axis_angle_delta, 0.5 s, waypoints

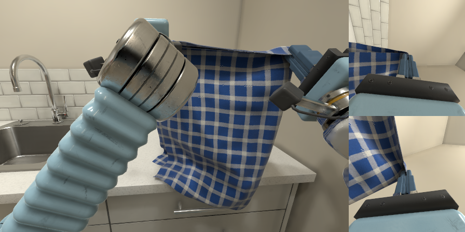R 232 370 1230, 11 83 55, -8 -55 83, 3. L -32 463 1256, 0 96 27, 0 -27 96, 3. Camera -21 95 1201, 9 95 -29, 100 -9 0

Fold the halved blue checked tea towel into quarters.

right position: -1.3 -3.6 7.7; rotation: 0.99 -0.12 0.00 9.0; gripper: 0.0
left position: 0.0 -0.5 7.7; rotation: 1.00 0.00 0.03 9.3; gripper: 0.0
